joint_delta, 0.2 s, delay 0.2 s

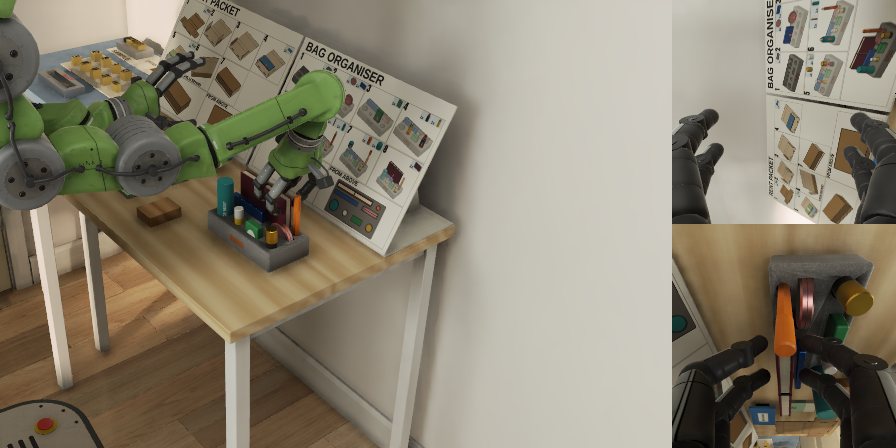R joints 2 7 62 35 150 137 -57, 562 -127 93, -6 35 -93, -99 -16 0, 29, tips 18 -22 146, 18 23 146, -18 22 146, -18 -22 147. L joints -34 -57 62 90 83 48 -110, 510 110 215, 99 13 -1, -1 -1 -100, 122, tips 18 69 146, 18 -69 147, -18 -69 146, -18 69 147. Torso joints 636. Base. Camera -134 -1261 878, 50 69 -53, 83 -56 6

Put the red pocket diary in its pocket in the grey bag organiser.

R500499531490477535482505t500496500i500503500m500504500r500496500 L500500500500500500500501t500500500i500500500m500500500r500500500 B500500500
